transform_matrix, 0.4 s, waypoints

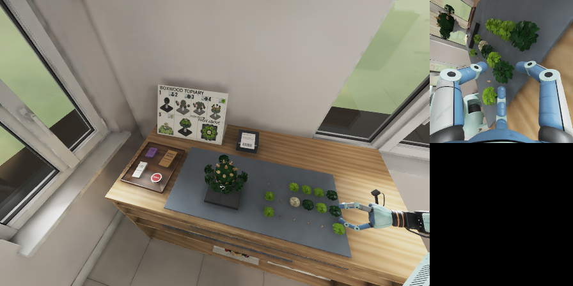R 456 -222 826, 10 90 -43, -5 -42 -90, 58, tips 0 -37 147, 32 19 147, -32 18 147. Base. Head 15 48. Camera 44 230 1573, 65 17 -74, 26 -97 0
matrix: 0.994 -0.047 0.100 0.456 -0.110 -0.424 0.899 -0.222 0.000 -0.904 -0.427 0.826; gripper: 0.058; thumb: 0.000 -0.037 0.147; index: 0.032 0.019 0.147; middle: -0.032 0.018 0.147
base: 0.000 0.000 0.000
head: 0.262 0.837

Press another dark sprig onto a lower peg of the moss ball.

matrix: 0.994 -0.047 0.100 0.457 -0.110 -0.425 0.899 -0.213 0.000 -0.904 -0.427 0.822; gripper: 0.050; thumb: 0.000 -0.034 0.146; index: 0.028 0.016 0.146; middle: -0.028 0.016 0.146
